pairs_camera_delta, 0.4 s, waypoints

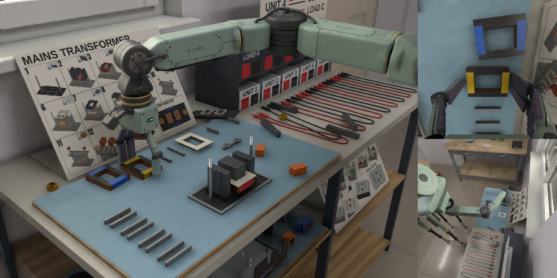R -156 55 983, 0 90 44, -74 -30 61, 94. Base. Camera 512, 0 -90 -44

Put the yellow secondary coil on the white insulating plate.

position x=+0 y=+0 z=+0 rotation rx=+0.0 ry=-0.4 rz=-0.2 grip=-44 | base forward=+0 left=+0 turn_left=+0.0
